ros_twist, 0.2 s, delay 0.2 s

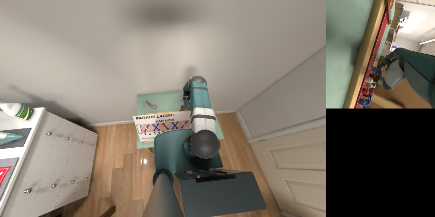R 389 -43 48, -51 69 -52, -80 -59 0, 0, tips 16 36 106, 20 48 107, 6 45 65. Base. Head -6 63. Camera 2 167 965, 45 -4 -89, -10 -100 0

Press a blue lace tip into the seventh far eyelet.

twist: {linear: {x: 0.017, y: -0.005, z: -0.002}, angular: {x: 0.00, y: 0.00, z: -0.01}}
gripper: {position: 0.000}
thumb: {thumb_x: 0.000, thumb_y: 0.006, thumb_z: 0.000}
index: {index_x: 0.000, index_y: 0.000, index_z: 0.000}
middle: {middle_x: 0.000, middle_y: 0.000, middle_z: 0.000}
cmd_vel: {linear: {x: 0.000, y: 0.000}, angular: {z: 0.00}}
head: {pan: 0.00, tilt: 0.00}
